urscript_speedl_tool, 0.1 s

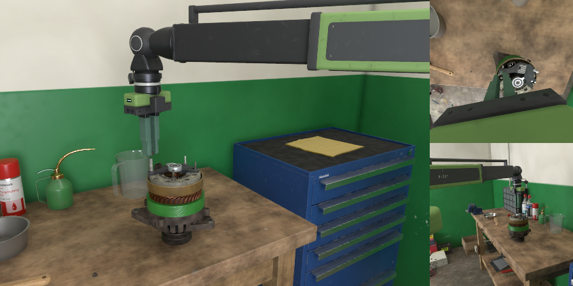R -161 239 817, 0 100 0, 64 0 77, 11. Camera 493, 0 26 97, 100 -1 0

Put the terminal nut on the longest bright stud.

speedl(in_tool([0.000, 0.000, 0.076, 0.00, 0.00, 0.00]), a=5)
rq_move(255)
